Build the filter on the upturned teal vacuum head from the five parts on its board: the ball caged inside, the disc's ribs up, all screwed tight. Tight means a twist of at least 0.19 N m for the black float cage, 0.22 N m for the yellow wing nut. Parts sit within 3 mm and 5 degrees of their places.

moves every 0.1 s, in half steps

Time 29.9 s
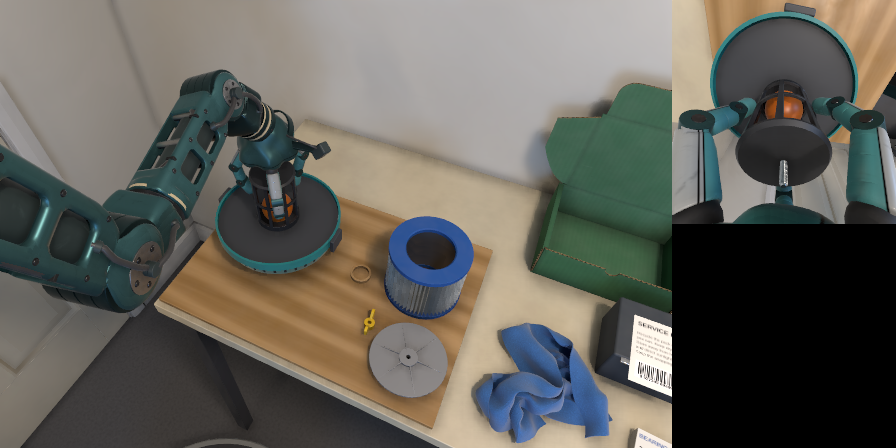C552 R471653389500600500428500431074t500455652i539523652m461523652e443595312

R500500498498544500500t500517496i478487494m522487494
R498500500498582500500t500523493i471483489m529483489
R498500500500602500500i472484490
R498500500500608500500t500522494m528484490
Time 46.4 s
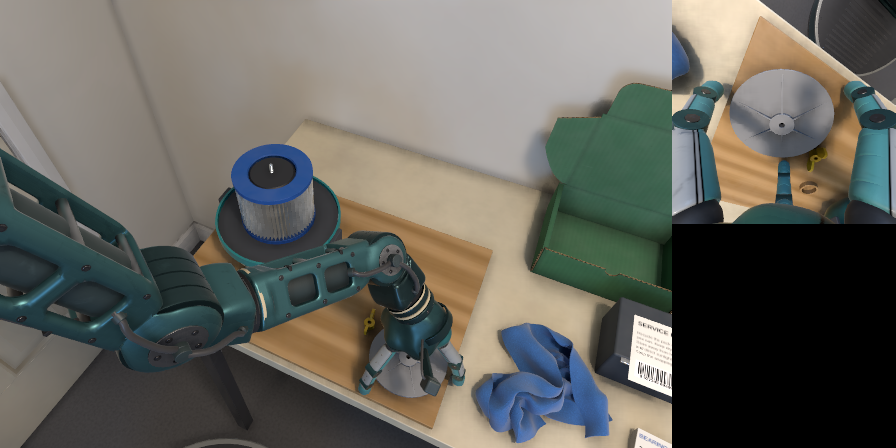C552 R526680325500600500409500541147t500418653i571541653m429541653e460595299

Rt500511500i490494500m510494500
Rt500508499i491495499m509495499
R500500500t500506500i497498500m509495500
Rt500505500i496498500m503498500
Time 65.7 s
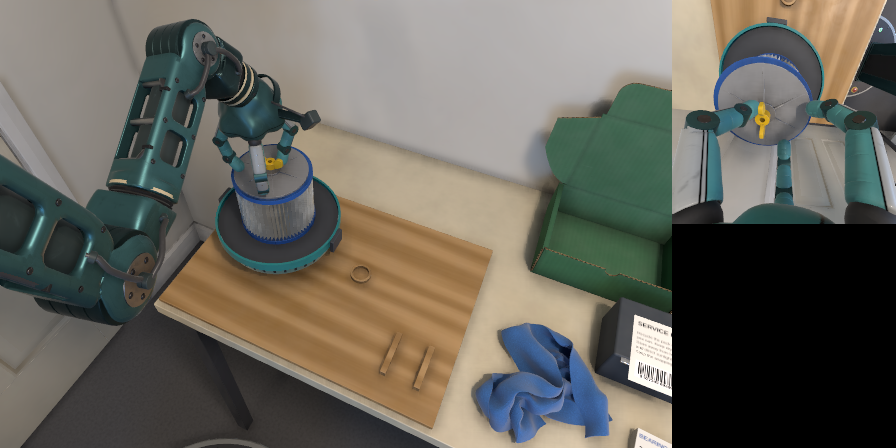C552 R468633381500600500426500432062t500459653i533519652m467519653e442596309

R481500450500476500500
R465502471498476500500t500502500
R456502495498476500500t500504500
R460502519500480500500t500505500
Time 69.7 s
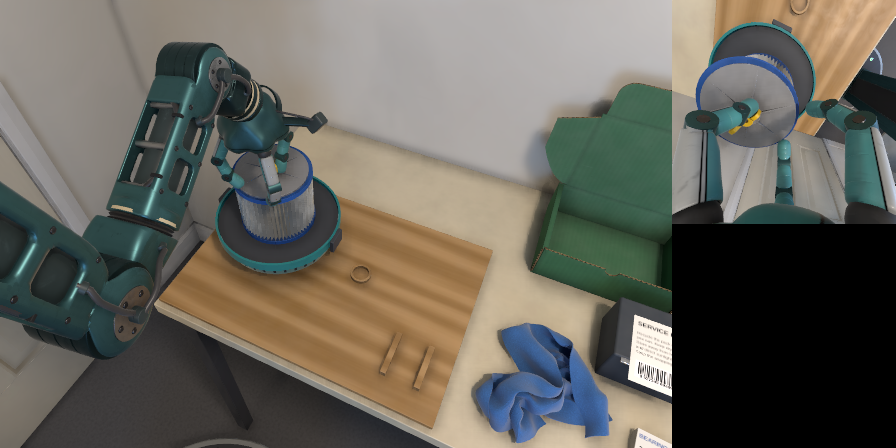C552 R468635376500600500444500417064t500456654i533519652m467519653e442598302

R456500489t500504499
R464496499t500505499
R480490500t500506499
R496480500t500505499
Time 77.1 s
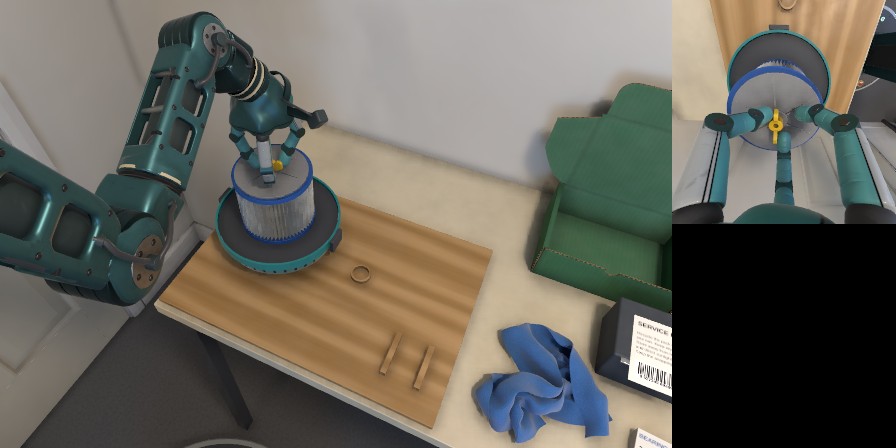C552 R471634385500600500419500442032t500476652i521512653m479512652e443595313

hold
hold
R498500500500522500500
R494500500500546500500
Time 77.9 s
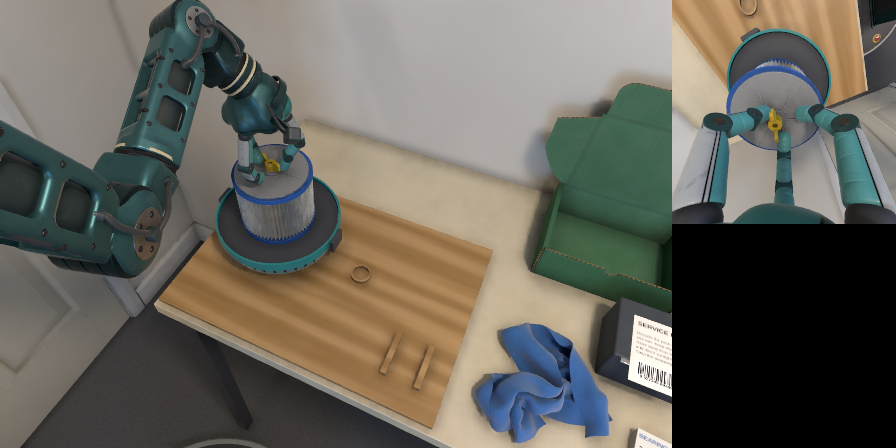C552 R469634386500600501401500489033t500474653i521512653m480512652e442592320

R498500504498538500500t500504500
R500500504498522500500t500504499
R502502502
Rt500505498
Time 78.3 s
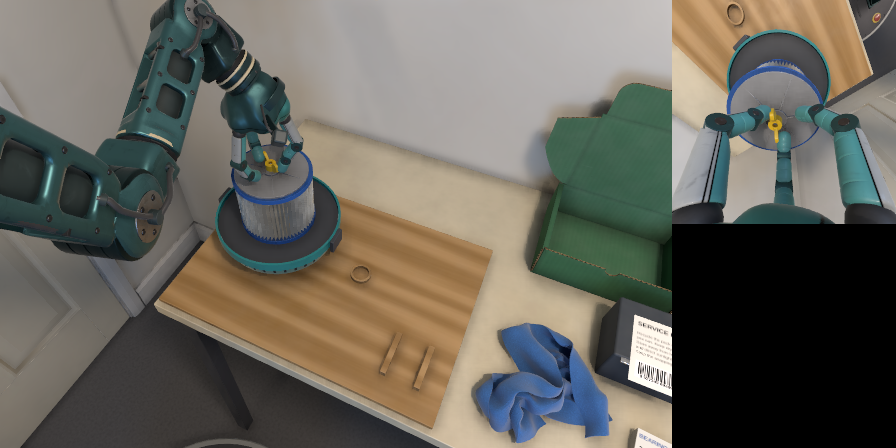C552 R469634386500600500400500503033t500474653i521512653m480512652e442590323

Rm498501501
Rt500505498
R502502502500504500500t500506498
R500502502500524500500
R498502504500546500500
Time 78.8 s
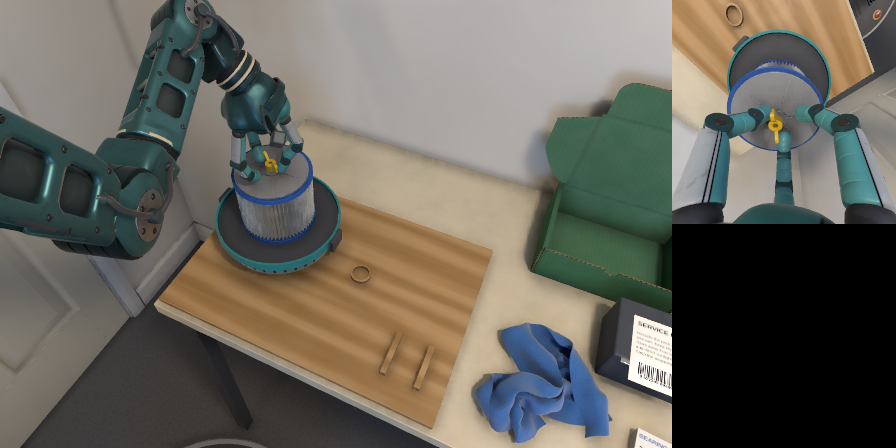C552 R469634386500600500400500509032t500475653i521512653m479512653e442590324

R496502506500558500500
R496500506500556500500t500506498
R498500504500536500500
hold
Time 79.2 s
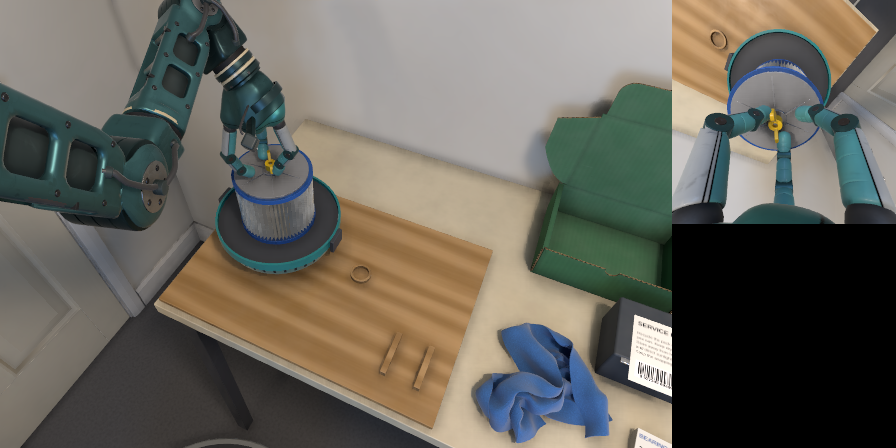C552 R468634387500600500410500543032t500475653i521512653m480512652e443586330

R502500500500504502500
Rt500507498m498501501
hold
R502498502500500500500t500505497i502501499m496502500
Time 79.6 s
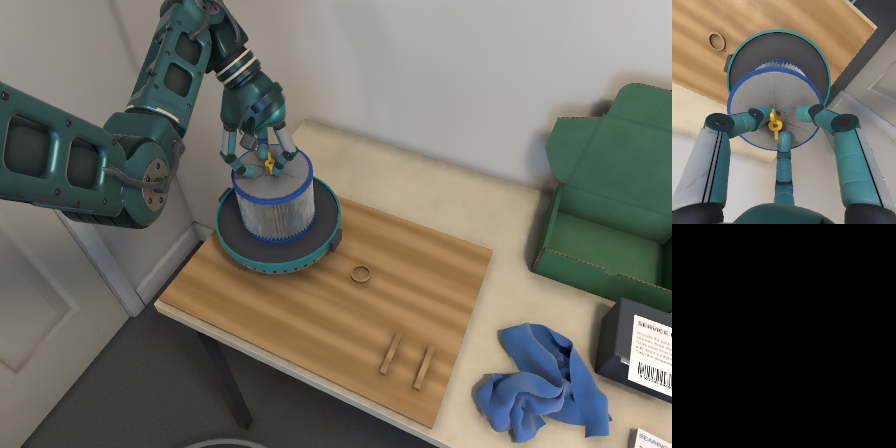C552 R468634387500600500410500544032t500475653i521512653m479512653e443586330

R500488500500490500500t500498498i507504500m490506500
R500474500502480498500t500491498i511507500m483510500
R500452496510478496500t500483498i514508500m478513499
R496440484514480494500t500479500i516509500m482510499
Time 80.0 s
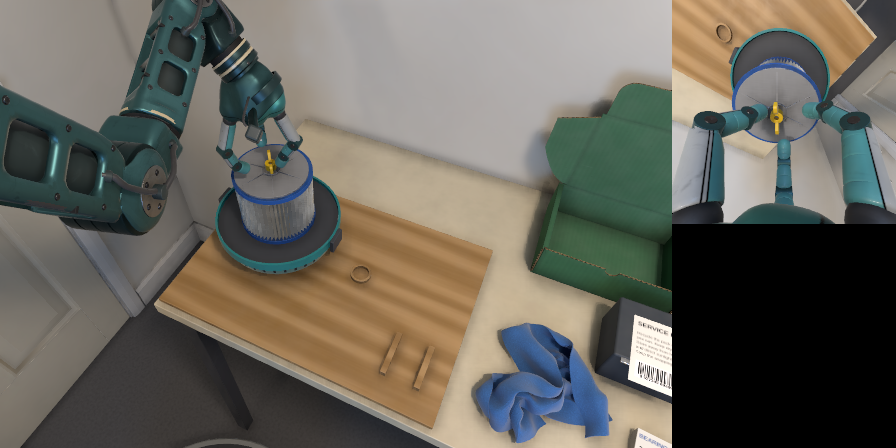C552 R468629387501600503406500533058t500466651i531518653m464521653e442588328

R487432462518478492500t500480501i516509500m487507499
R481434442520476490500t500483502i515508500m491505500
R481440432520476490500t500490501
R485450436518478490500
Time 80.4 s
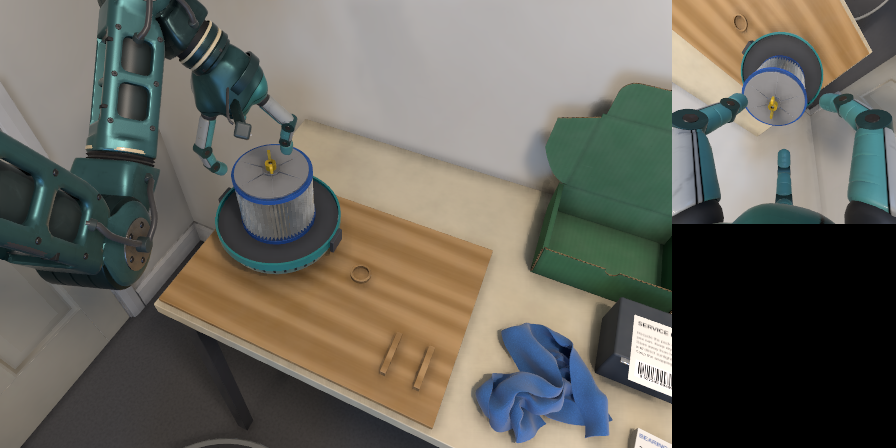C552 R466616379506599516402503519095t500444652i547527653m451528652e439594315

R489464452514482492500
R493478470508488494500
R498490484504494496500
R498498494
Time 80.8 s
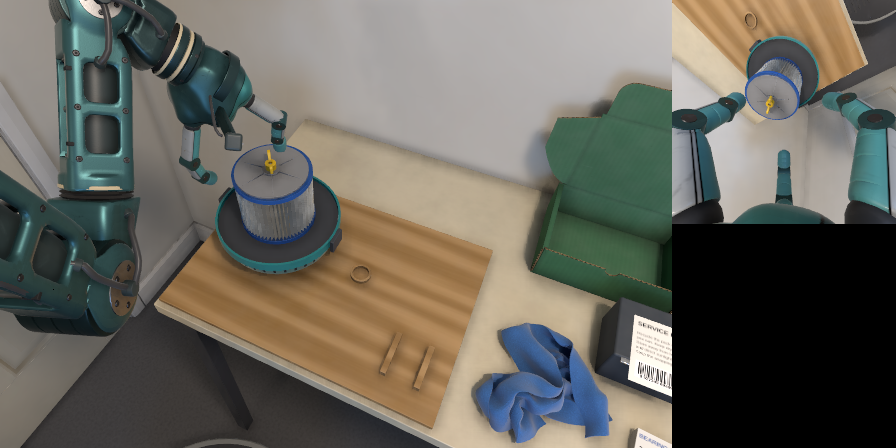C552 R464609370509596526401507508100t500442652i550529653m449529652e438597306

hold
hold
R500500498
hold
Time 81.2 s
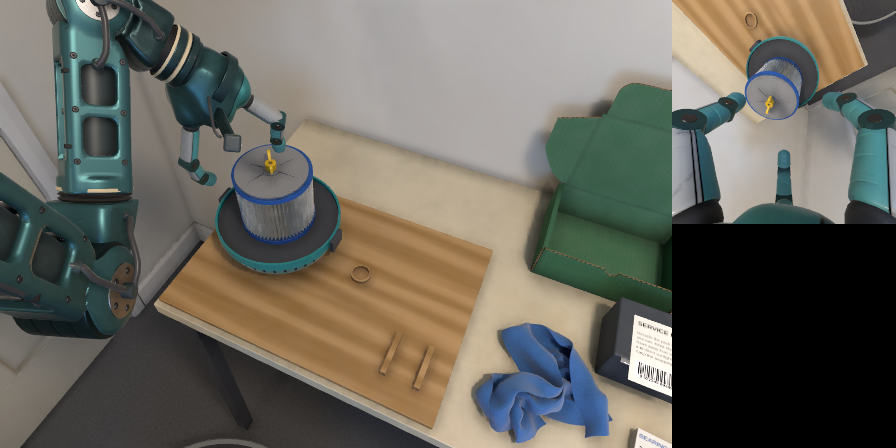C552 R464609370509596526401507508100t500442652i550529653m449529652e438597306

hold
hold
hold
hold
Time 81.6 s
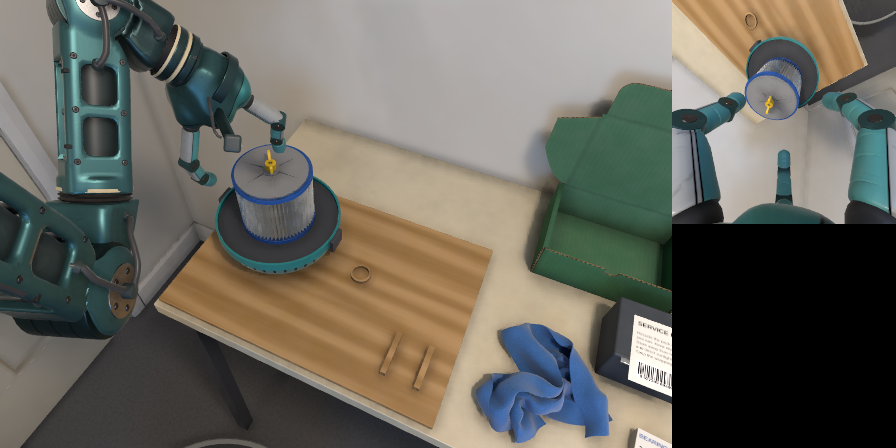C552 R464609369509596526401507508100t500442652i550529653m449529652e438597305

hold
hold
hold
hold
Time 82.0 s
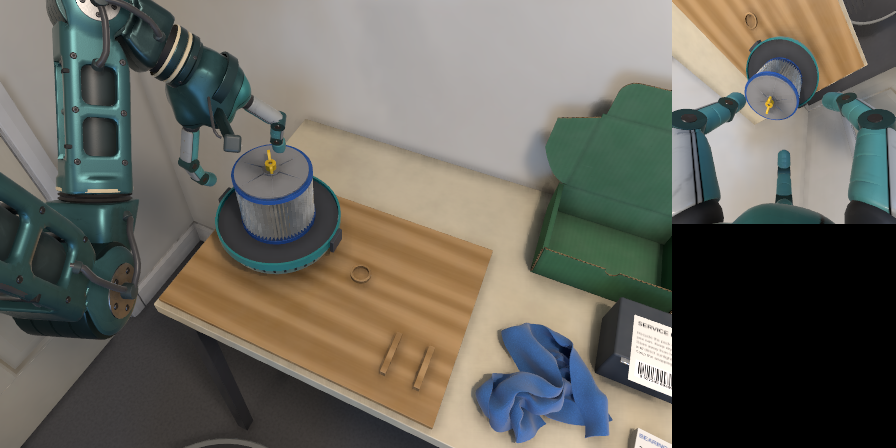C552 R464609369509596526401507508100t500442652i550529653m449529652e438597305

done
